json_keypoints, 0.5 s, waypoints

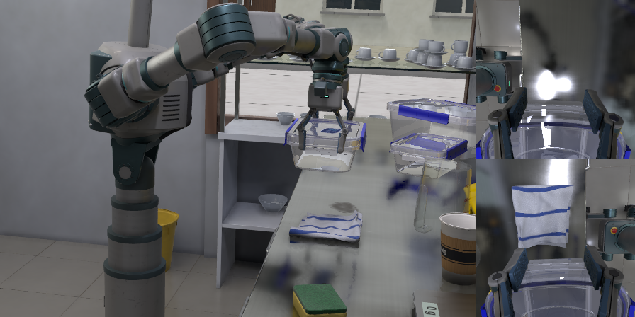R 487 -142 172, -1 -22 -98, -100 0 1, 70. L 488 134 172, 0 24 -97, 100 0 0, 70. Base. Camera 614 -1635 501, -20 95 -24, 98 21 3
{"right": {"points": [487.9, -116.1, 288.8, 532.2, -142.6, 171.5, 442.0, -142.3, 172.0]}, "left": {"points": [487.9, 105.5, 288.3, 533.0, 133.8, 171.7, 442.8, 133.8, 171.7]}, "base": [0.0, 0.0, 0.000]}

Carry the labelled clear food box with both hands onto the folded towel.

{"right": {"points": [487.5, -114.5, 290.0, 527.3, -140.5, 172.7, 446.6, -140.2, 173.0]}, "left": {"points": [488.0, 102.3, 289.9, 528.2, 130.3, 173.1, 447.6, 130.4, 173.2]}, "base": [3.3, -38.8, 0.011]}
